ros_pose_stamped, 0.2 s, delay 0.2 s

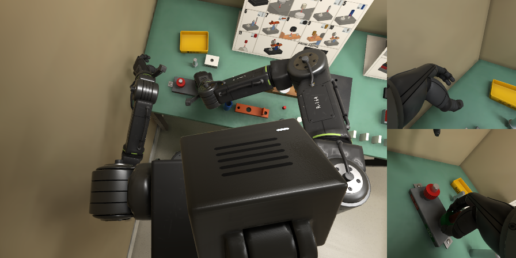R 434 29 54, -1 0 -100, 98 20 -1, 27, tips 14 19 104, 20 58 105, 5 59 104, -8 34 53, -18 33 48. L 492 202 145, 44 -38 -82, -66 -75 0, 44, tips 13 -11 104, 20 -68 105, 5 -67 105, -8 -34 55, -18 -33 51. Base. Camera 119 62 1004, 15 0 -99, -2 -100 0
right_pose: {position: {x: 0.4335, y: 0.0291, z: 0.0542}, orientation: {x: -0.632, y: -0.775, z: 0.004, w: 0.002}}
right_gripper: {position: 0.0271}
right_thumb: {thumb_x: 0.0140, thumb_y: 0.0187, thumb_z: 0.1042}
right_index: {index_x: 0.0197, index_y: 0.0578, index_z: 0.1047}
right_middle: {middle_x: 0.0053, middle_y: 0.0591, middle_z: 0.1043}
right_ring: {ring_x: -0.0081, ring_y: 0.0336, ring_z: 0.0532}
right_little: {little_x: -0.0176, little_y: 0.0327, little_z: 0.0481}
left_pose: {position: {x: 0.4924, y: 0.2017, z: 0.1452}, orientation: {x: 0.892, y: -0.336, z: 0.285, w: 0.106}}
left_gripper: {position: 0.0439}
left_thumb: {thumb_x: 0.0127, thumb_y: -0.0111, thumb_z: 0.1043}
left_index: {index_x: 0.0196, index_y: -0.0678, index_z: 0.1050}
left_middle: {middle_x: 0.0054, middle_y: -0.0674, middle_z: 0.1048}
left_ring: {ring_x: -0.0082, ring_y: -0.0337, ring_z: 0.0553}
left_little: {little_x: -0.0178, little_y: -0.0327, little_z: 0.0506}
base: {forward: 0.0000, left: 0.0000, turn_left: 0.000}

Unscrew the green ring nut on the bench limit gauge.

right_pose: {position: {x: 0.4337, y: 0.0268, z: 0.0557}, orientation: {x: -0.148, y: -0.989, z: -0.003, w: -0.001}}
right_gripper: {position: 0.0121}
right_thumb: {thumb_x: 0.0146, thumb_y: 0.0460, thumb_z: 0.0953}
right_index: {index_x: 0.0183, index_y: 0.0456, index_z: 0.1017}
right_middle: {middle_x: 0.0050, middle_y: 0.0488, middle_z: 0.1012}
right_ring: {ring_x: -0.0080, ring_y: 0.0337, ring_z: 0.0502}
right_little: {little_x: -0.0172, little_y: 0.0327, little_z: 0.0451}
left_pose: {position: {x: 0.4928, y: 0.2005, z: 0.1451}, orientation: {x: 0.892, y: -0.336, z: 0.284, w: 0.106}}
left_gripper: {position: 0.0440}
left_thumb: {thumb_x: 0.0128, thumb_y: -0.0106, thumb_z: 0.1043}
left_index: {index_x: 0.0196, index_y: -0.0680, index_z: 0.1050}
left_middle: {middle_x: 0.0053, middle_y: -0.0675, middle_z: 0.1048}
left_ring: {ring_x: -0.0082, ring_y: -0.0338, ring_z: 0.0551}
left_little: {little_x: -0.0176, little_y: -0.0327, little_z: 0.0507}
